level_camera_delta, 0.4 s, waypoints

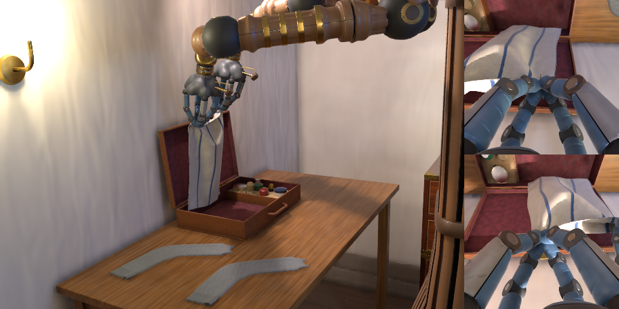R -52 285 1896, -25 96 8, -94 -23 -24, 3, tips 0 -10 180, 10 -2 178, 1 13 180, -10 4 178. L -135 319 1761, -18 96 19, 20 23 -95, 3, tips 0 9 179, 9 -6 179, -3 -13 180, -11 3 179. Base. Camera 1484, -1 25 97, 100 5 0

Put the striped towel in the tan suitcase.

R516570491500500499497t500528480i466502474m499463472r532496475 L516572492500500500497t500474482i464507472m503538471r536497472 B500500500
